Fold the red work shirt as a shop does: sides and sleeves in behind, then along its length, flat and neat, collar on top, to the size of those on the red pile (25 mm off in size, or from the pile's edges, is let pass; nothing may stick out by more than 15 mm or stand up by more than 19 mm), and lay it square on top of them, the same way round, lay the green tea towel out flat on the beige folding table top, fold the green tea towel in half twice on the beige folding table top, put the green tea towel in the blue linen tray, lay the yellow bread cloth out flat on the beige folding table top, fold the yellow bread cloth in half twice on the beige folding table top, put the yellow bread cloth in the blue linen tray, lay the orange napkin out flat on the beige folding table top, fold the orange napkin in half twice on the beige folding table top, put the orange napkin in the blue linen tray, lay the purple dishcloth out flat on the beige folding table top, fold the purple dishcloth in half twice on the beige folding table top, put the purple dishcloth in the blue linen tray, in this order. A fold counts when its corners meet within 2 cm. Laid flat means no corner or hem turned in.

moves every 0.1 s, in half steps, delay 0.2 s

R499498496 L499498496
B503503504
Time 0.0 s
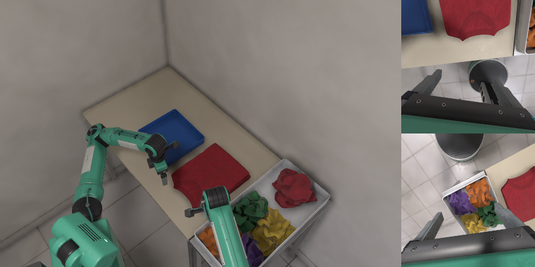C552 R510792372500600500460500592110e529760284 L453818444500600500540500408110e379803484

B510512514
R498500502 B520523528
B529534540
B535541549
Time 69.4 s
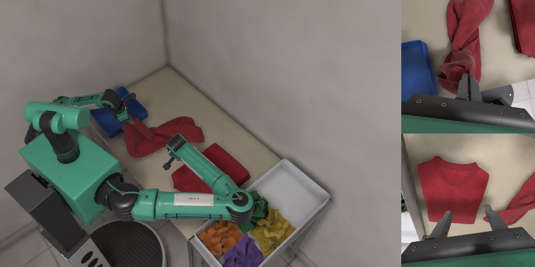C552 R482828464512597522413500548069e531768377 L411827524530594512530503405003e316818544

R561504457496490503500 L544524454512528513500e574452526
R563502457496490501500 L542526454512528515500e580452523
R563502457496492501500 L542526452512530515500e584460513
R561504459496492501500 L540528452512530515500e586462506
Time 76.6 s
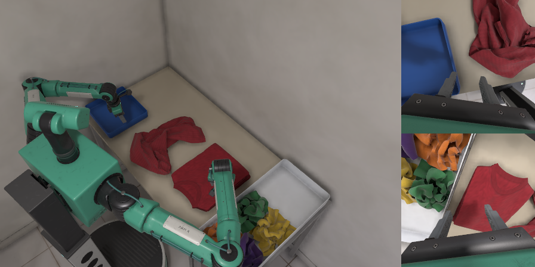C552 R521833436504598517404500526069e518769334 L391843548516599506533500406049e288788547

hold
hold
hold
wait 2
L500498498
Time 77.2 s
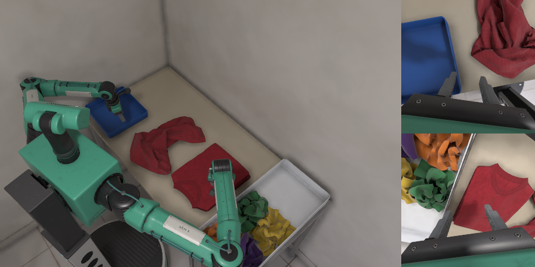C552 R521833436504598517404500526069e518769334 L390842548516599505534500406049e288788547

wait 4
Le503528495
Le505552489
Le508562485
Le510560483
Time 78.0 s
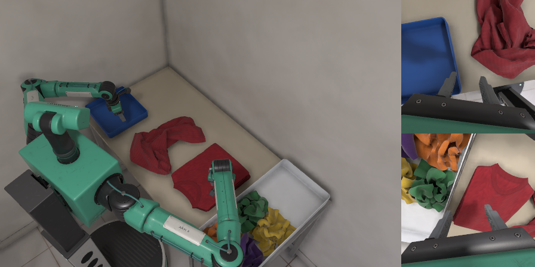C552 R521833436504598517404500526069e518769334 L390842548516599505534500406049e288793546

Le511564480
Le515566480
L500500498e519570477
Le525572472
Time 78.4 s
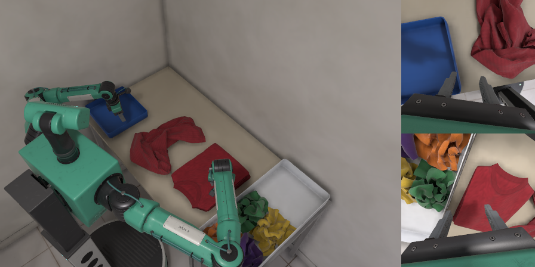C552 R521833436504598517404500526069e518769334 L390842548516599505534499406049e290806542

Le528574470
R498498498 Le534576465
Le540578464
Le545576460
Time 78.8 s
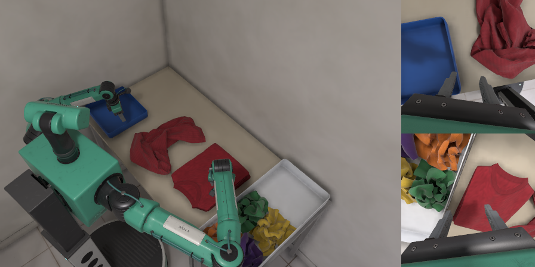C552 R521833436504598517404500526069e518769334 L390842548516598505534499406049e293817537

Le551576457
Le551568459
Le537542473
hold
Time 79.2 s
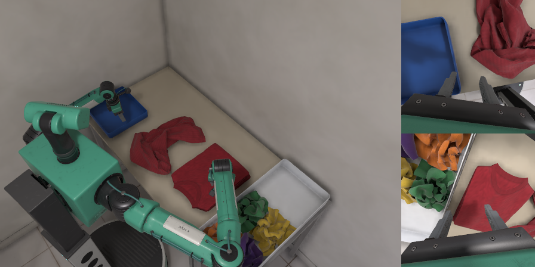C552 R521833436504598517404500526069e518769334 L390842548517598505534499406049e304837526

hold
hold
R496498501 L498498500
R491498505500498500500 L499498504502498500500
R482500515500496500500 L497498506502496498500e489488510
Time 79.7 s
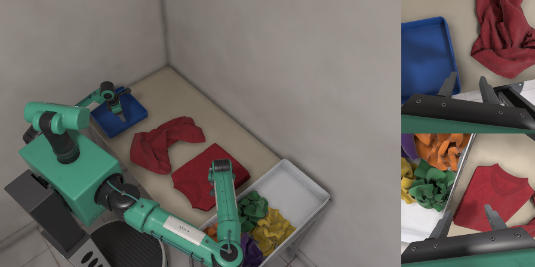C552 R521833436504598517404500526069e518769334 L390843548516599505534500406049e306839525

R468502531498494500500 L496498515501494496500e482480513
R452502545498494500503 L495496521501494496500e480478515
R437500559498492500500 L496494529503492494500e476474515
R430502566498490500496 L494494531505490493500e470466518
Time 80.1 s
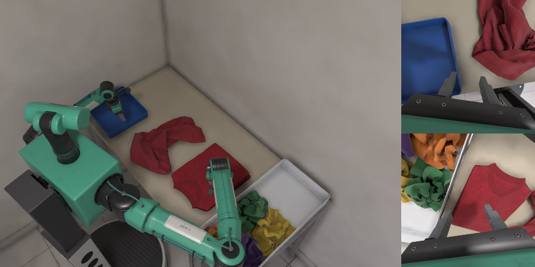C552 R517834441503599517403500523069e522769341 L390842550518598507537500407049e303835527

R427502571498488500500 L494492533505488491500e466462519
R427504573498488500500 L494492533505488491500e470464516
R427504573498488500500 L494494533505488491500
R427504573498488500497e518500615 L494494533505490491500
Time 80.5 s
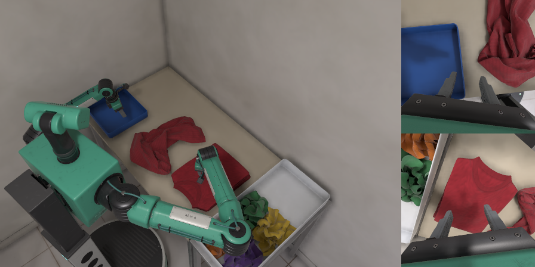C552 R504834453502599515401500517067e527770355 L390841556521597511543501410049e298830530

R427504571498488500507 L494492533503490492500
R427502571498488500500 L494492533503488494500
R427504569496490501500 L496492533505488493500
R427504569498490500500 L496494531505490493500
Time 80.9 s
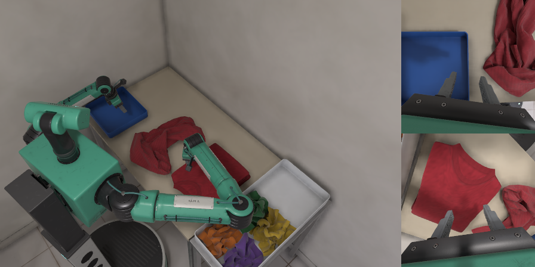C552 R488836470501599513400500508064e531771385 L389840565526595516551500414049e294827531

R427502571498488500500e481502616 L496492531505488491500
R427502571498488500497 L496492533505488491500
R429504568498488500507 L496492533505488493500
R428510566498488500506 L496492531505490493500
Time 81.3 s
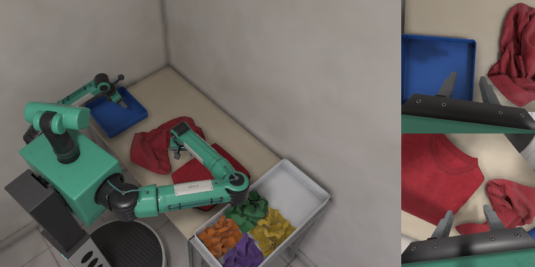C552 R472837486500599511400500499064e528771409 L388839572529593521558500419049e293827530

R428514564500486500500 L496490533505490491500
R426520563502484502500 L496490533507490493500
R426528561502482502497 L496490533507492493500
R427532560504480501495 L497488535507494493500
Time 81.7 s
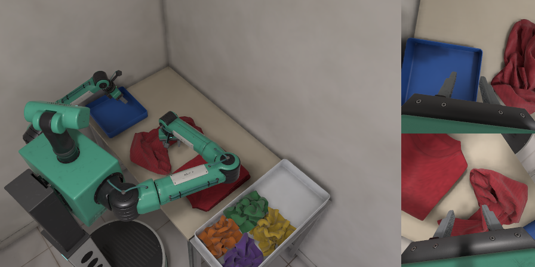C552 R459839498499600509400500492058e522773425 L388838578532591526563500423049e293827530

R429534558504478501500 L497488535507494493500
R429536556504478501497 L497488537507494493500
R427538556504478501500 L497488537507494493500
R429538554504478501497 L495488535509494493500
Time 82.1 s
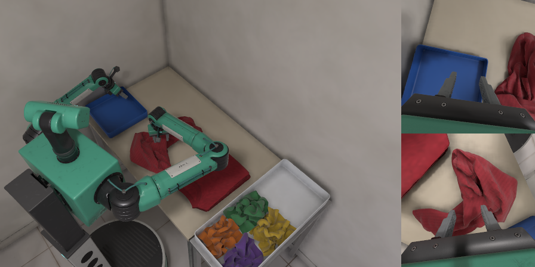C552 R442847513496599510403499475050e508780445 L387836587535588533568500427049e292826530

R429540554504476501500 L495486535509492493500
R431538554504476501500 L497486535507492493500
R429538556504478501500 L497486537507494493500
R431536558506478501495 L497488537507494493500
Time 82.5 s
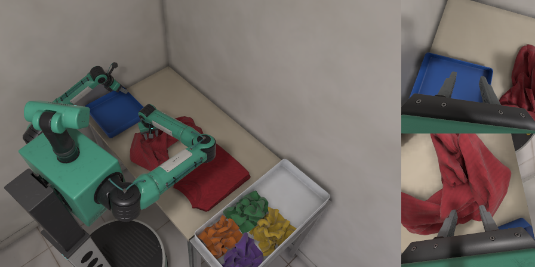C552 R429854524494599511408499462047e499784455 L386834594538584538571500429049e292826530

R429538556506478501500 L497488535507494493500
R431538556504478501500 L499488534507494493500
R438534549504480501500 L498488531507494495500
R445528542504482501500e432500535 L498488527507494495500
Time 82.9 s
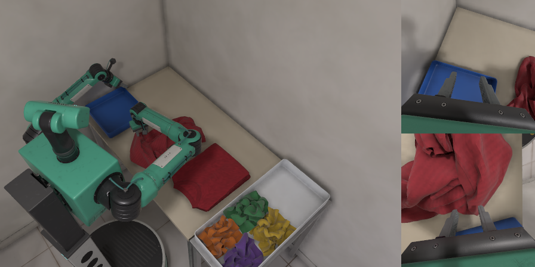C552 R414862536491599513415499447042e483790465 L385832603540581544574500433049e293826531

R457518524504488501500e443442540 L498490516
R478508513504494499503e449398541 L499494508504498497500
R499498506e469420524 L500496502
hold
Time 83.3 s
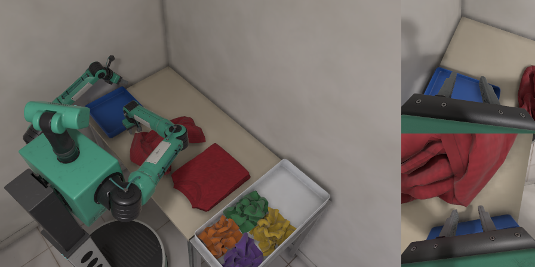C552 R401869546489598513423500436042e467781475 L385830609541577548576500435049e294826531

R504498497 L502496498
R504498497500500500503
R500498498500500500503
R498498498500500500494
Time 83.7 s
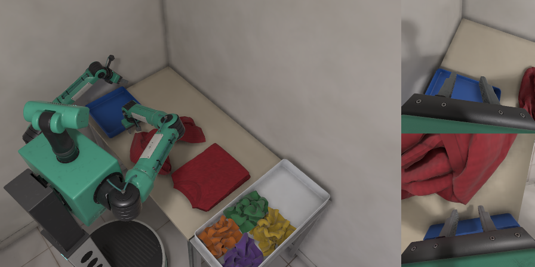C552 R401870546489598514423500436045e466777476 L385830609541577549577500436049e295827531

R499498496
hold
hold
hold
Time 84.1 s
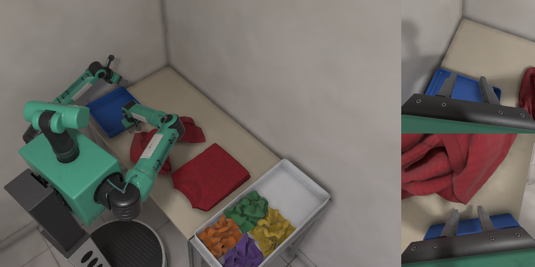C552 R401870546489598514423500436039e465778476 L385830610541577549577500436049e294827531

hold
hold
hold
L501496496
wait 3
R500504498500504502500
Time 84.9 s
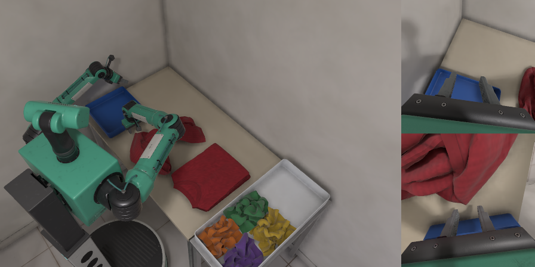C552 R401870546489598514423500436039e466777476 L385830609541577549577500436049e294827531

R500510500500510502500
R502520498500516500500
R503528495500522500500
R505532493500526500500
R505530495500526500500
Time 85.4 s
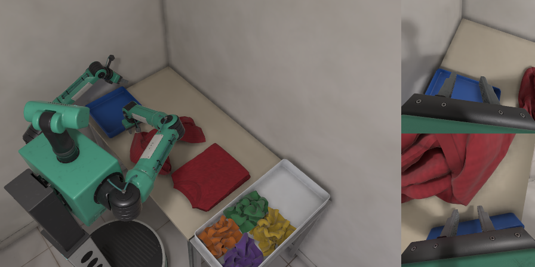C552 R401872547489598514419500441039e465779476 L385830609541577549577500436049e294827531

R503524495500522500500e494530497
R501516496500514500500
Re499522496
R502500498500502500500
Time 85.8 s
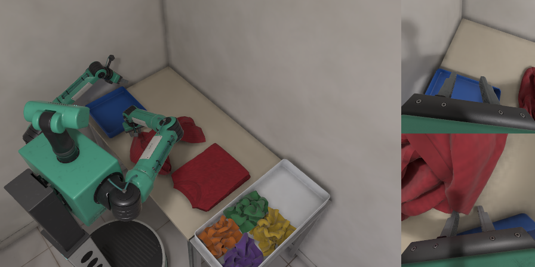C552 R402879546492598516409499458039e464784476 L385830609541577549577500436049e294826531

hold
hold
hold
hold
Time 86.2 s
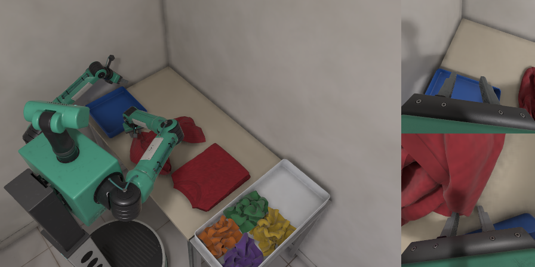C552 R402880546492598516409499459039e464786476 L385830609541577549577500436049e294826531

R501498496
R503498494
hold
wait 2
R500500498
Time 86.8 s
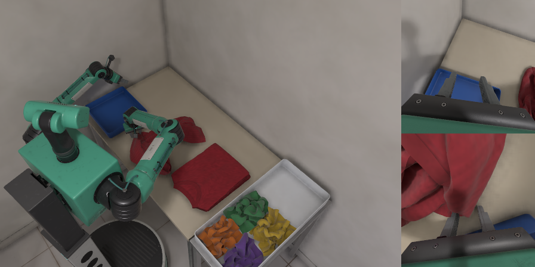C552 R403880546492598516409499459039e465785475 L385830609541577549577500436049e294826531

R500504498
R500508498
R502510498
R502510498
R499510496
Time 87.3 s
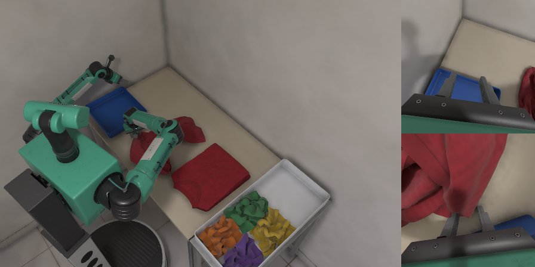C552 R403881546492598515409499459039e464787475 L385830609541577549577500436049e294826531

R499510496
R500498498
hold
hold
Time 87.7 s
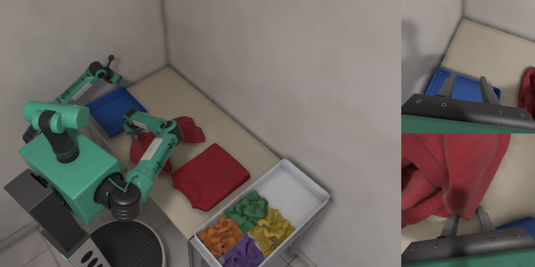C552 R403882546493598516409500459039e464787475 L385830609541577549577500436049e294826531

R499498496
hold
hold
hold
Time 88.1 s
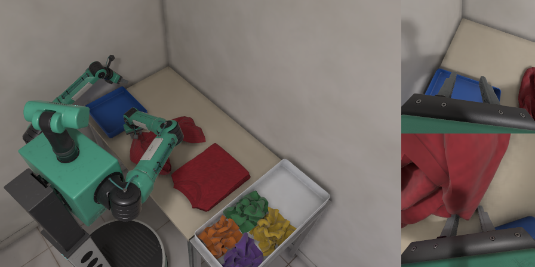C552 R403882546493599516409500459039e464787475 L385830609541577549577500436049e295826531

R499498496500500500460
hold
hold
hold
hold
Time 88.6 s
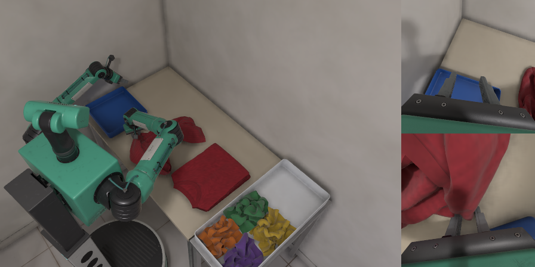C552 R403882546493599516409500459006e464787475 L385830609541577549577500436049e294826531

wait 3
R504490497502502500500
R506478497502504500500
R512460496500508500500
R520444495500510500500
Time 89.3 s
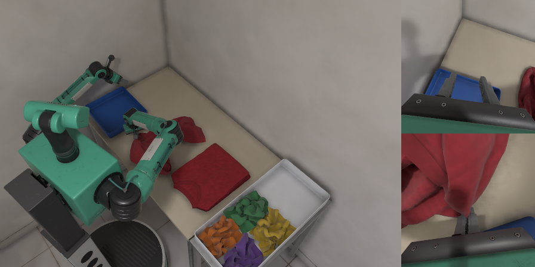C552 R403881546493598516408500460003e465786475 L385830609541577549577500436049e294826531

R525430495500512500500
R532422496500516500500
R540424497500518500500
R552434495500522500500
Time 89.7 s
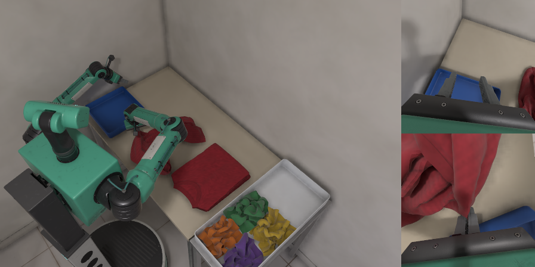C552 R406871545494598517406500466002e469779475 L385830609541577549577500436049e294826531

R562444498502526500500
R570454498502532500500
R577464500502534500500
R585468499502534500500
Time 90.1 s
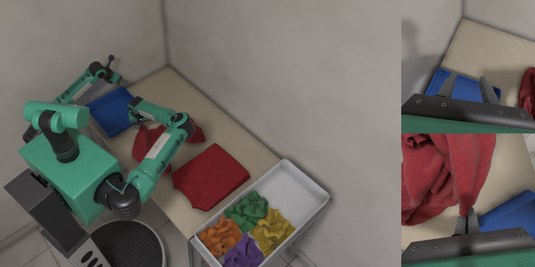C552 R417857545497598518402500481002e478769471 L385830609541577549577500436049e294826531

R587468500502534500500
R587468500502534500500
R587470498502534500500
R584474495502534500500
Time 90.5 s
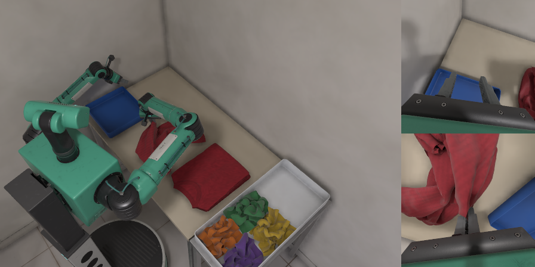C552 R434850546501598520400500506002e487764466 L385830609541577549577500436049e294826531

R583476489502534500500
R584476482502534498500e532480471
R583480475502534498500
R583482471502534498500
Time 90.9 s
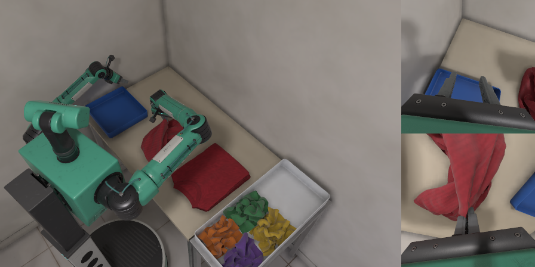C552 R452845545506598520405500530002e495760459 L385830609541577549577500436049e294826531

R582484465504534497500
R581484461504532497500
R583486458502532498500e535484457
R581486461502532498500
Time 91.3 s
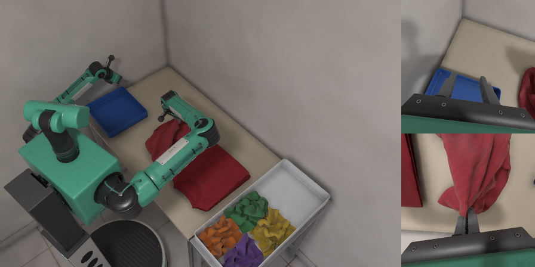C552 R471841539514597520416501555002e505755449 L385830609541577549577500436049e294826531

R572488464502530498500
R562492469502526498500
R545494478502518500500
R526494484502510500500
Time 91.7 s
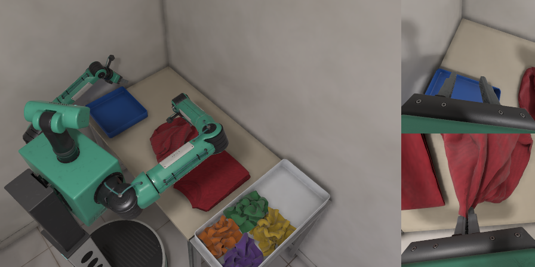C552 R487839531519597518431501572003e511752440 L385830609541577549577500436049e294826531

R511496492500506500500
R503498495
hold
hold
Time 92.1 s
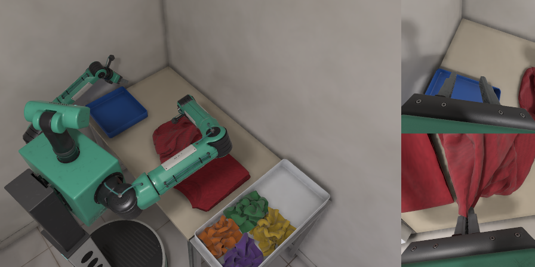C552 R492838529520597517436500577003e513752439 L385830609541577549577500436049e294826531

hold
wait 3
L502498488500502500500
L506500473498504502500
L511502450497508505500
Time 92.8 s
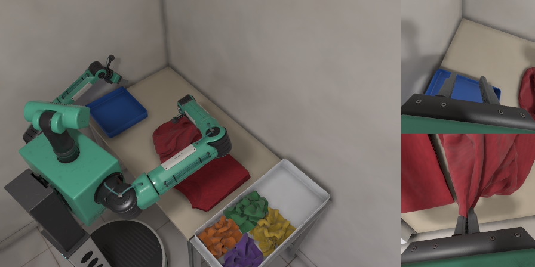C552 R492838529520597516436500577003e513752438 L385830609541577549577500436049e294826531

L517504431497512505500
L520508412497516505500
L523510402495518507500
L524512398493518507500
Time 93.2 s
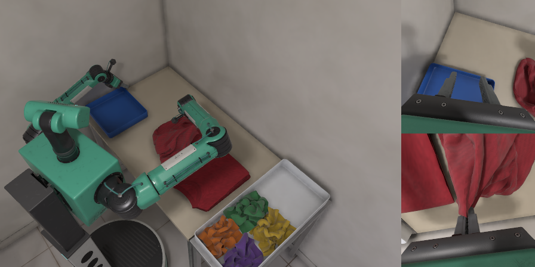C552 R492838529520597516436500577003e513752438 L388831599543579545572501431049e293827530

L524512396493518507500
L524514396493520507500
L526514396493520507500
L528514397493520507500
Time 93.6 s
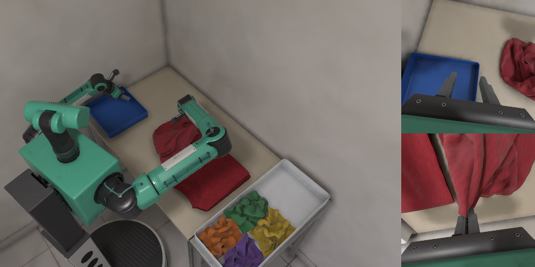C552 R492838529520597516436500577003e513752438 L392834578544583536562501422049e290829527

L533512399493518507500
L535514402495516509500
L541516404495516511500
L546518405495516511500
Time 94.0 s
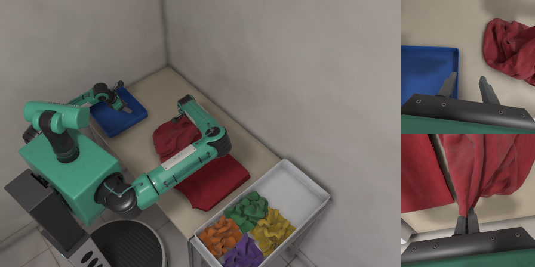C552 R492838529520597516436500577003e513752439 L400838554543587525550500413049e294832525

L550518406495514509503
L550518408495514509500
L550518410495514511495e580534495
L550520410495514511500
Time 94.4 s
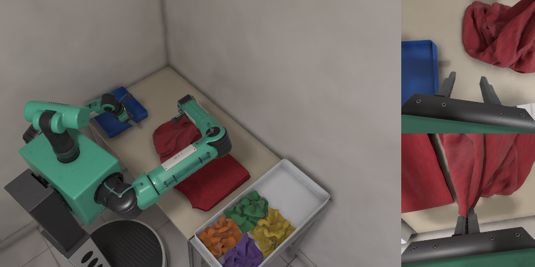C552 R492838529520597516436500577003e513752439 L408842537540590519542501409052e303837526

L552518410497514510500e577516504
L552518410497514508500e572492523
L553516412495514509500e571480531
L551518412495514509500e577474530
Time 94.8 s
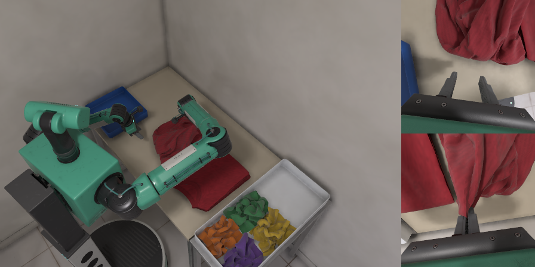C552 R492838529520597517436500577003e513752438 L419846519534593513532502405047e320842525

L551518412495514511500e582476523
L545518417495514509503e576484512
L539514428495512507500e568482511
L525510448497508505495
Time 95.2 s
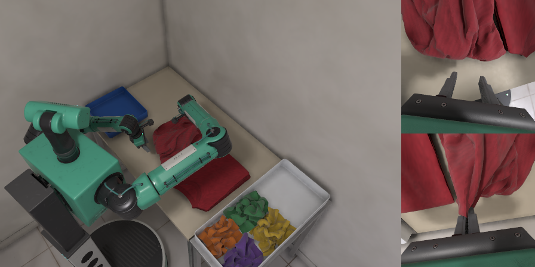C552 R492838529520597516436500577003e513752438 L430850501528596508523501403048e336838531

L516504470498504502500
L506502485498502502500
hold
hold
